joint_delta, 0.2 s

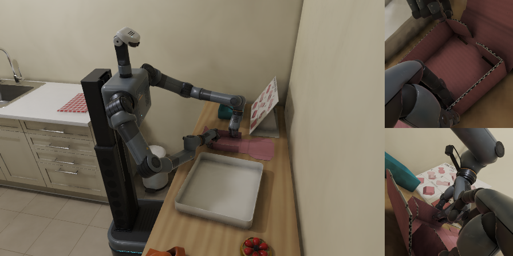R joints 30 36 -72 94 -56 -20 103, 505 99 908, 43 44 -79, 55 57 62, 28, tips 17 15 108, 27 77 109, 6 44 75, -13 40 66. L joints 46 35 -37 67 75 -87 -79, 615 217 886, 6 24 -97, 24 94 25, 0, tips 17 -36 123, 24 -51 123, 6 -49 123, -13 -47 120. Torso joints 731. Base. Camera 550 -1271 1851, -11 84 -53, 99 12 -3

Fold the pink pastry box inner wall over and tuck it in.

R594508410512655444446499t499500500i500500499m500500500r500500500 L502492495479500506489500t504469486i499514493m500506497r501503499 B500500500
